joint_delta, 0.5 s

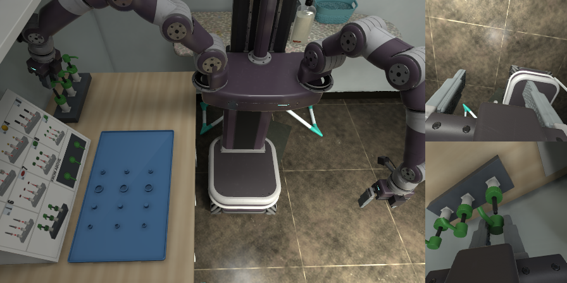R joints 81 38 0 79 -12 46 -145, 116 -738 976, -11 -31 -95, 94 -33 0, 25. L joints 26 38 36 75 1 31 -27, 450 371 756, 0 0 -100, 0 -100 0, 94. Torso joints 633. Base. Camera 839 -183 1633, -59 0 -81, -1 100 1

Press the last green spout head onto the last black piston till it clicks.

R503499505505499480484476 L500500500500499500501500 B500500500
